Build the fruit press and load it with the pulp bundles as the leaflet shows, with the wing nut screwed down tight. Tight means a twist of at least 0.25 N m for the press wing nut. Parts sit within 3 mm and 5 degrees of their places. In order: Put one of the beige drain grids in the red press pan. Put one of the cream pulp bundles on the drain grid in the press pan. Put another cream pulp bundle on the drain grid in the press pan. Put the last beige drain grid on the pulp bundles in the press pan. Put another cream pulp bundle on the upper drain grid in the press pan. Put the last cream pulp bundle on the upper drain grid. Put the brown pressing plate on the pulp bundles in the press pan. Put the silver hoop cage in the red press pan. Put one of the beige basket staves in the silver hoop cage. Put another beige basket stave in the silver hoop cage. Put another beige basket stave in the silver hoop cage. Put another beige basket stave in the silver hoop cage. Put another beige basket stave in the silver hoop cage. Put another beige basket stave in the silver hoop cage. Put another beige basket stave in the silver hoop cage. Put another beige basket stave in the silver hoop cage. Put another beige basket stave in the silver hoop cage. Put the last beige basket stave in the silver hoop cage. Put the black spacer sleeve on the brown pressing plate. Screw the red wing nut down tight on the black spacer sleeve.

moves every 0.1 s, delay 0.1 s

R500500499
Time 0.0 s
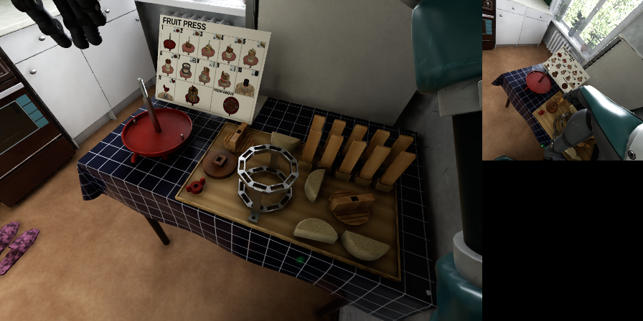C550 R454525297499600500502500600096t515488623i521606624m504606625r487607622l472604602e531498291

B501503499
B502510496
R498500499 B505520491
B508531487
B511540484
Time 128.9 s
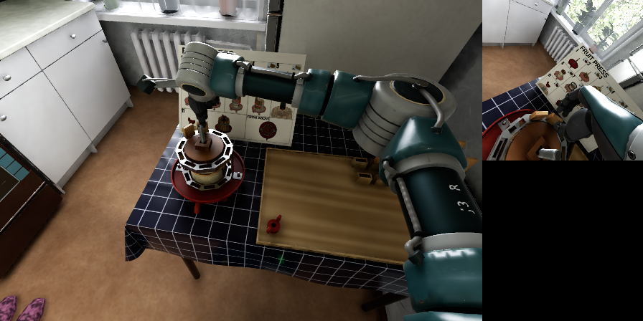C550 R474598369500600503481497598019t514530624i523564625m505564626r490542559l478541553e557553313

R562499490500504500500t501499500r500500504l500500503e554500483
R566503490499504500500i500501500r500500502l500500502e556502478
R566504490499504500500r500500502e555503473
R565505490499504500500e551505470
R565504489499504499500r500500502l501500501e547504467
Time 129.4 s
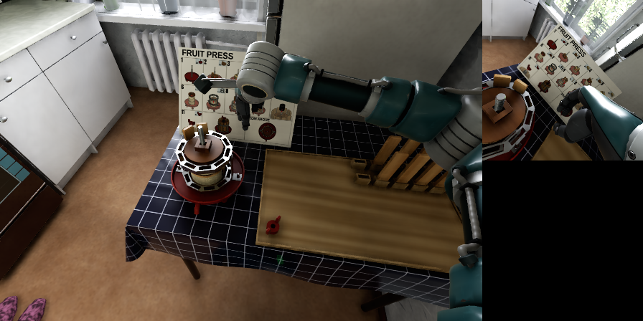C550 R505598365500600503488497599022t515528624i523565625m506565626r490541564l478540558e583554303

R565504489499505499500e544502464
R565504489499505500500e541503461
R566503490500504500500l500499501e539503457
R566504490500504500500e535503456
R566505490499504500500e530503456
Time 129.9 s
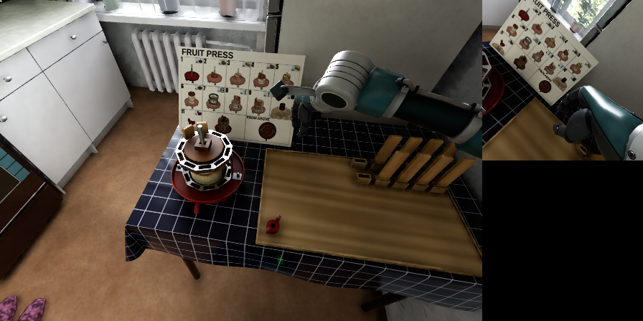C550 R541600360500600503496497600022t515528624i523566625m506565626r490541566l479540559e607555283

R565504489499504500500e525502457
R565504489499504500500
R566504490500505500500
R566504490500505500500
R564504490499504500500
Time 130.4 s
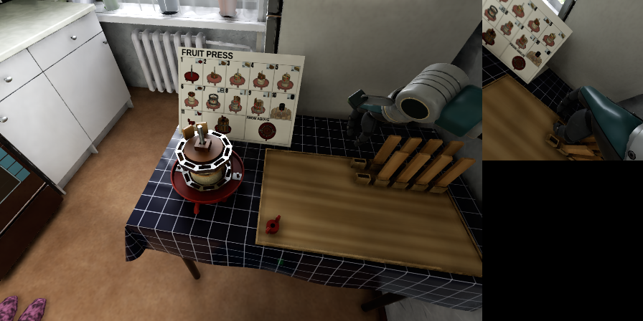C550 R577603356500600502504498600022t515528624i523566625m506565626r490541566l479539560e620557260

R561504490500504499500
R547508492500503499500
R530510494500502500500
R513507497
R503502499
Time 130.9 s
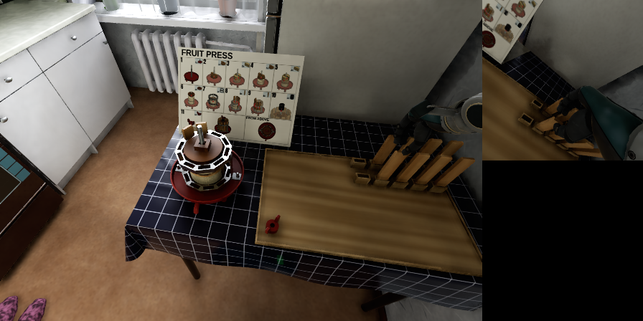C550 R605607352500600501510499599022t515528624i523566625m506565626r490541566l479539560e624558247

hold
hold
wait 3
R498498499
hold
hold
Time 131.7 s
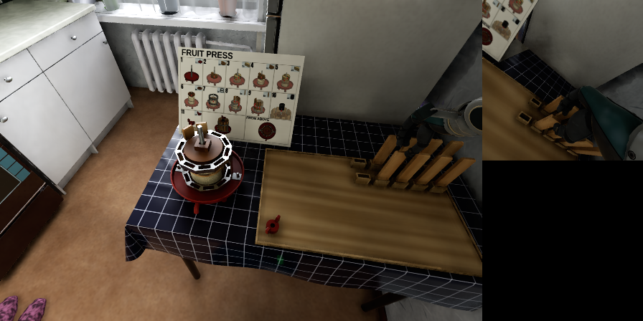C550 R606607352500600501511499599022t515528624i523566625m506565626r490541566l479539560e624558246

hold
R499507499t500505500i500495500m500494500
R499514499
R499517499t500505500i500495500m500494499
R499515499t500505500i500495500m500494499
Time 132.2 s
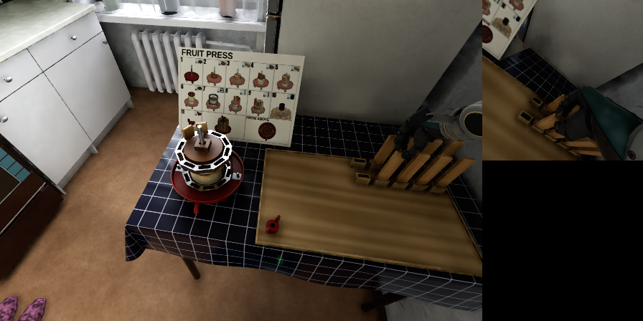C550 R606611352500600501511499599014t515532624i523561625m506560626r490541566l479539560e624558247

R499508499t500504500i500495500m500494500
R499502499t500505500i500495500
Rt500502500i500499500m500499500
Rt501510496i499496498m500497497r500500498l500500499
Rt501518493i499493497m500493496r500500497l501500497
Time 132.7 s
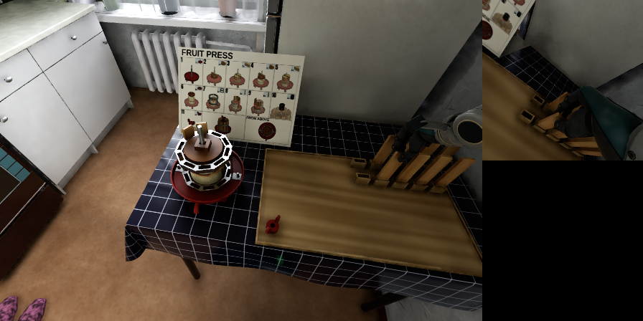C550 R606614352500600501511499599007t515534625i524557626m506556626r490541566l479539560e624559247

Rt502522491i498490496m499490495
Rm499490495r500500497l501501497
Ri498490496m499489495r500500497l501500497
R499497499r500500497l500500498
R499484499r500500497l500500498
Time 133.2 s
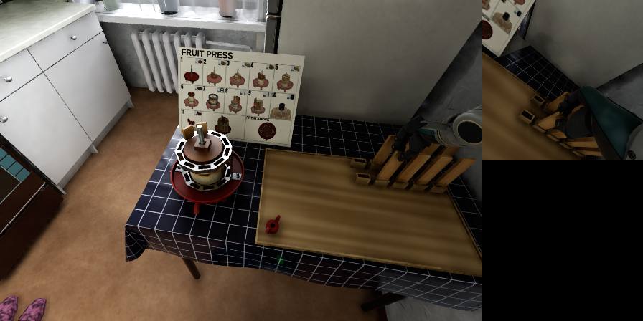C550 R606614352500600501511499599005t515537624i524557625m506556625r490541562l479539555e624559247

R497469499
R486458500500501500500m499490495r500501497l500501498
R472454502500503499500
R453464505500504499500
R439478507500505500500r499501498l500501499
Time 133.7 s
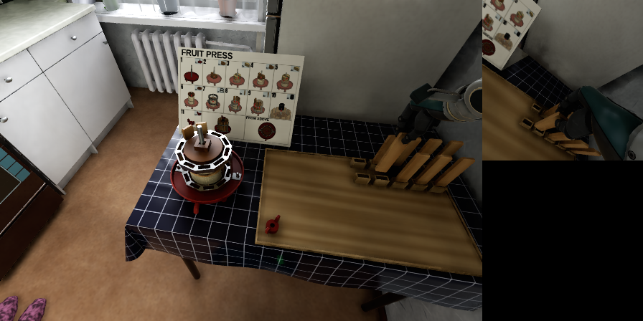C550 R598596353501600502514498599005t515536624i524557625m506556625r490541558l479540552e624557249

R433485508500505500500
R433486507500505500500
R433486507500505500500
R433487507500505500500
R433487507500505500500
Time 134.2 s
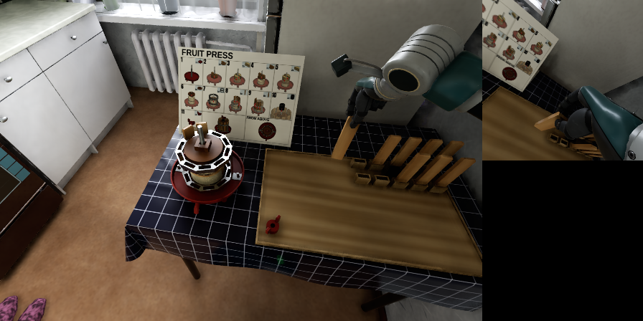C550 R563589357500600502523498597005t515537624i524557625m506556625r490542556l478541552e616556270

R433486507500506500500e464471545
R433486507501506500500e459468543
R434485506501505499500e453479542
R433488506500505500500e449489540
R434487507500505500500e445490536
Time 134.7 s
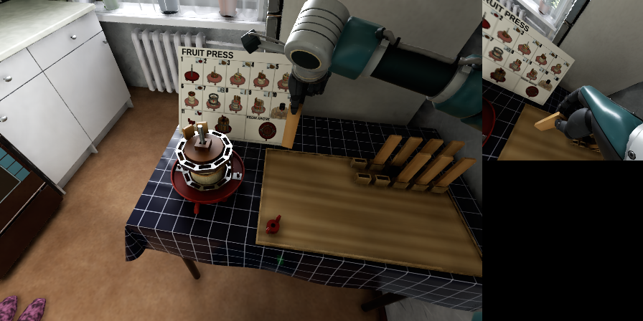C550 R528581360501600502533498594005t515537624i524557625m506556625r490542556l478541552e595546294

R434487507501505500500e441488531
R434487507501505500500
R435488507501505500500
R440490508501504500500
R454496510501503500500
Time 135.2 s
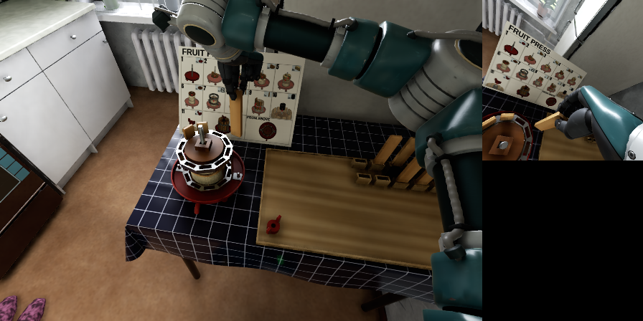C550 R493575364501600502542498591005t515537624i524557625m506556625r490542556l478541552e563540310

R470501510e467498504
R485503506
hold
hold
hold
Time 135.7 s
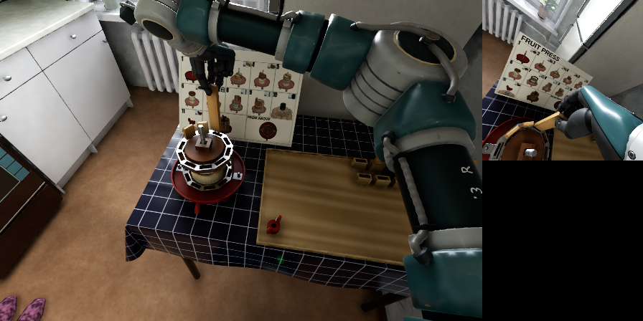C550 R482575368501600503543497590005t515537624i524557625m506556625r490542556l478541552e547538312

hold
hold
R500503499499498500500
R500506500499497500500
R500510500499498500500
R500511499
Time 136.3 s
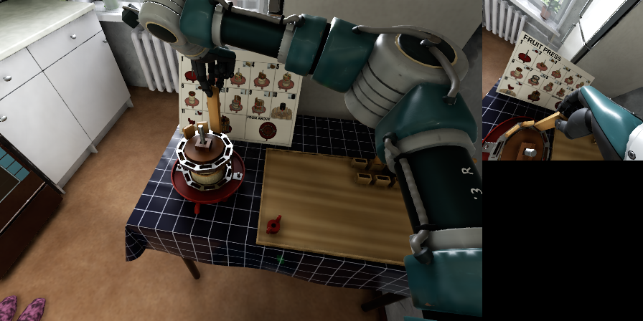C550 R482577368500600502541498591005t515537624i524557625m506556625r490542556l478541552e548539312

R500507498
hold
hold
hold
R499513499
R499527499
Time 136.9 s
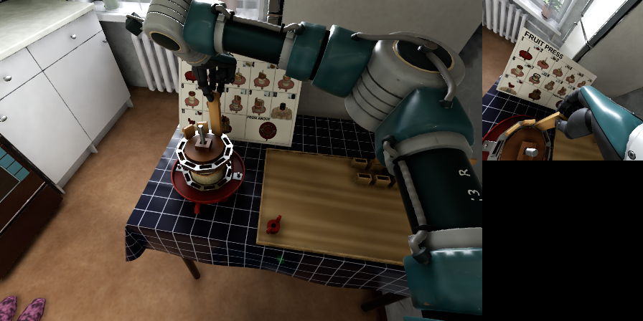C550 R483579368500600501541499591005t515537624i524557625m506556625r490542556l478541552e549541313

R499537500
R499540499e501518502
R499536498i498490496m500489494r500501499l500501499
R499529498
R499522499
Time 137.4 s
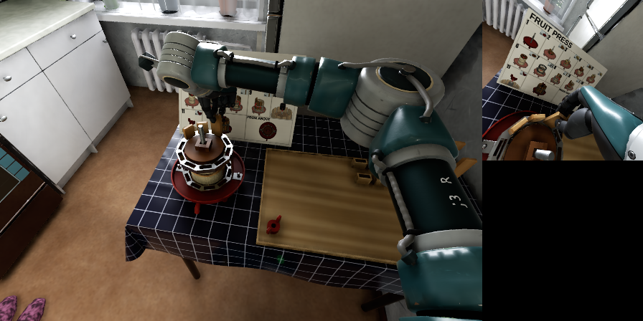C550 R482598368500600501541499591005t515536624i524557625m506556625r490542556l478541551e550550313

R499517499
R499509499
hold
hold
Rt501510497i499495499m499495498
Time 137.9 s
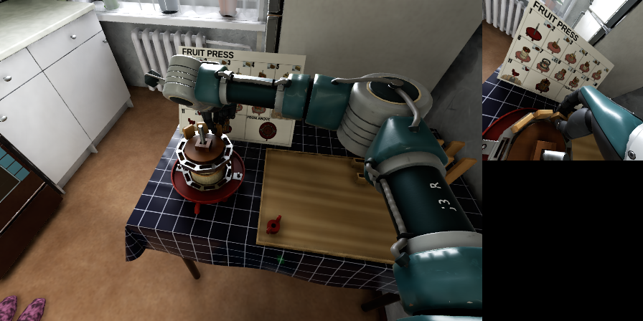C550 R482605368500600501541499591004t516536624i524556625m507555625r490543556l478542551e550554314

R499499499t499500500i500499500m500499500
Rt500499500i500501500m500501500
R499499499t500499500i500502500m500502500
R499497499t500499499i500502499m500502499
R500494499t500498500i500503500m500503500
R501484499t500494500i500506500m500507500r500499504l500498503
R505476499500499500500t500495500l500499503
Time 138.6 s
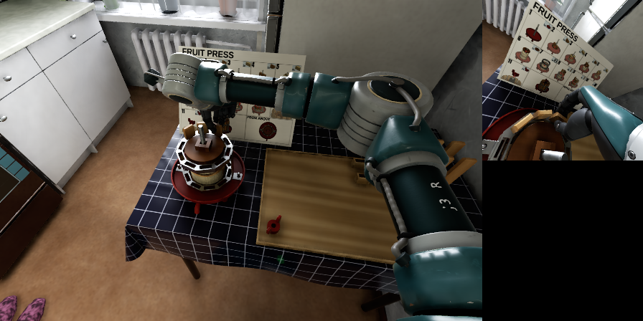C550 R482604368500600501541499591011t515533624i524559625m507559625r490543556l478542551e550554314

R523479499500498500500i500504500m499505500r500498507l501498506
R544489499500497500500l501500504e542492492
R558498498500496500500r500500504l500500503
R562502498500496500500r500500502l500500502
R563504498500496500500r500500502
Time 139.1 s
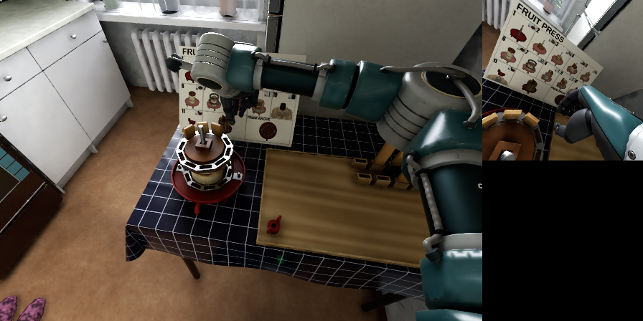C550 R499596368500600502537498593022t515529624i524565625m506565625r490541563l478540557e566550310

R563504498499495500500e554504473
R562504497499495500500r500500502l501500501e551501469
R562504497500496500500e546502467
R562505498500496500500l500499501
R563504499500495500500l500499501
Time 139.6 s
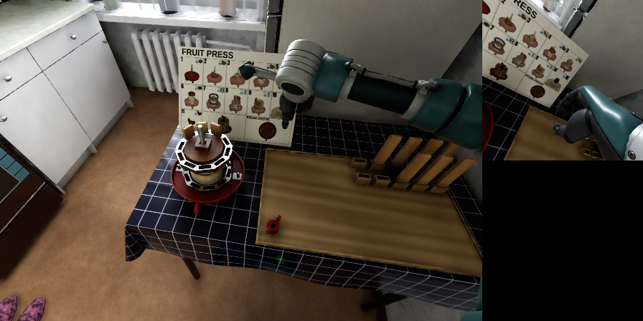C550 R533599368500600501529499596022t515528624i524565625m506566625r490541566l479540559e595552295

R563504498500495500500
R563504498500496500500e529503464
R562504498500496500500e525502465
R562504498500496500500e521503467
R563504497500496500500e517504470
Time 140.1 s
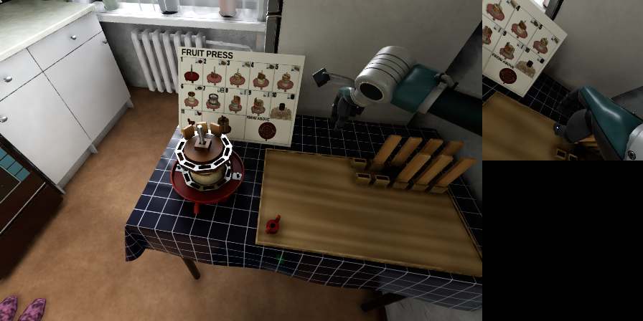C550 R567601368500600501521499598022t515528624i524565625m506566625r490541566l478539560e612554276

R563504498500496500500e513503474
R561504498500495500500e511503477
R557504498500496499500e508503482
R543507498501497499500e505503489
R527509499501498500500
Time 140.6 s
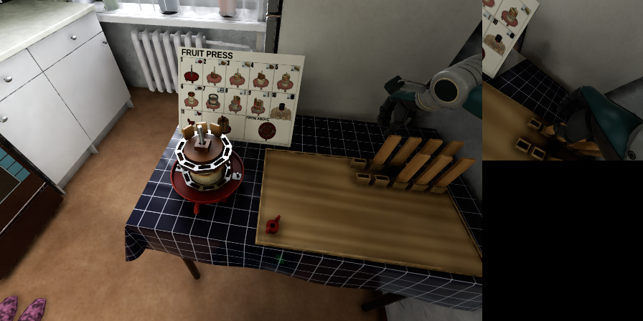C550 R601604367500600501513499599022t515528624i524565625m506566625r490541566l478539560e619556262

R512506499
R503501499
hold
hold
R498507498t500502500i500498500m500497500
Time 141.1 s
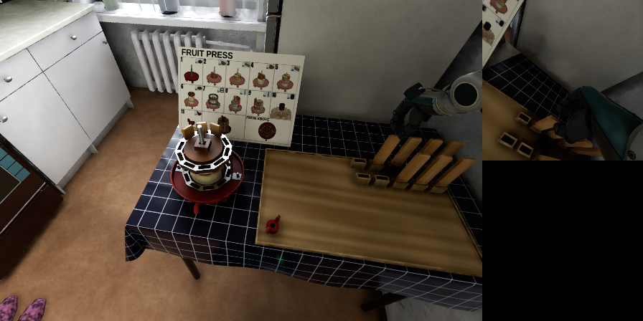C550 R609607367500600501511499599022t515528624i524565625m506566625r490541566l478539560e620557260

R497515498t500504500i500495500m500495500
R498518498499500499500
R498514499t500503500i500495500m500495500
R498508499t499503500i500495500m500495500
R499503499t499503500i500495500m500495500
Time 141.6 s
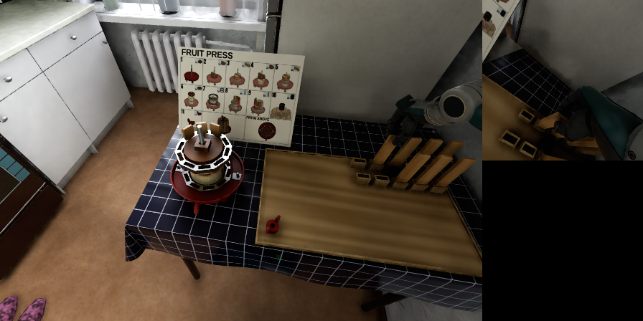C550 R608614367501600500511500599012t516533624i524559625m506559625r490541566l478539560e620559261

Rt500503500i500495500m500495500
R499499499t500499500m500497500
Rt501507498i499497499m500497498r500500499l500500499
Rt502516494i498494497m499495496r500500497l501500497
Rt502523491i498492496m499492495
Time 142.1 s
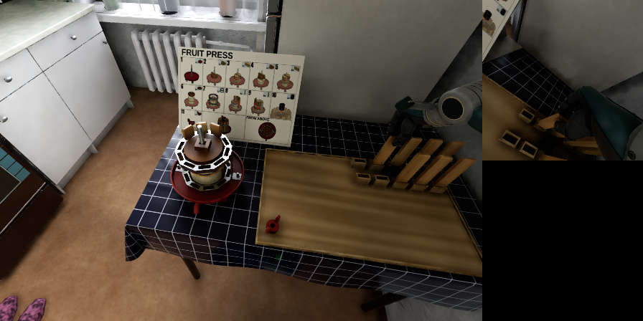C550 R608615367501600500511499599007t515533624i524555626m506555625r490541566l478539559e620559261

Rt502521492i498491496r500500497l501501497
R499496499t502519493i498490496m500491496r500500497l501501497
R499484499
R497469499500499500500r500500497l500500498
R489455499500494500500
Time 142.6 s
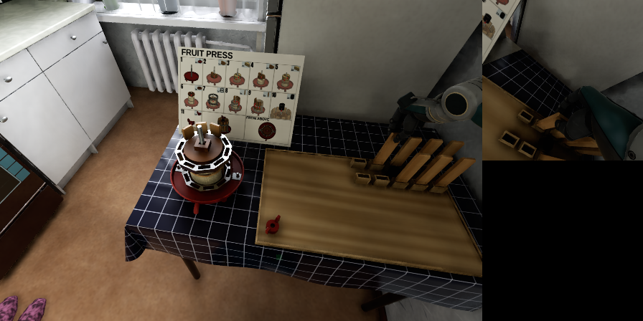C550 R608610367501600501511499599005t515535624i524555625m507555625r490540561l479540555e620558261

R479449499500488500500r500501497l500500498
R463458499500478500500e496489508
R450471499500469500500e495493511
R444481499500465500500r500501498l500501499e492496518
R442487499500465501500e490498521
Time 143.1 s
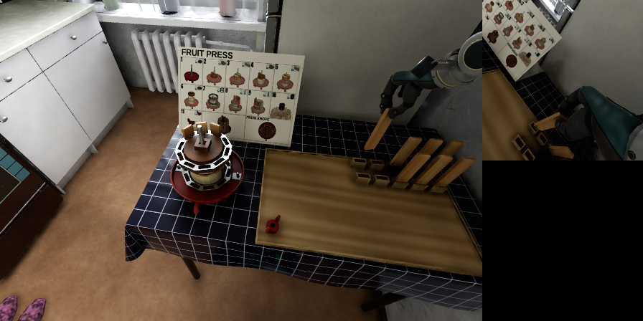C550 R591590367501600501474499596005t515536624i524555625m507555625r490541558l479540552e619553264

R442488499500465501500
R443488499500464501500r499501499l500501499
R442489499500464501500
R442490499500465501500
R443489498500465500500e472496536
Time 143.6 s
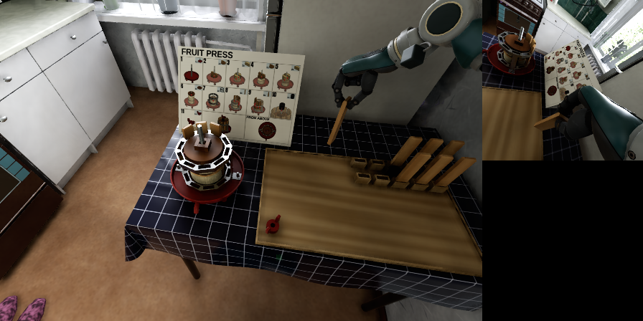C550 R560584367500600501420499560005t515536624i524555625m507555625r490543556l478542551e611552277

R443488498500465500500
R443488499500465501500
R443489499500465501500
R442489499500465500500
R440488498500465500500e440490536
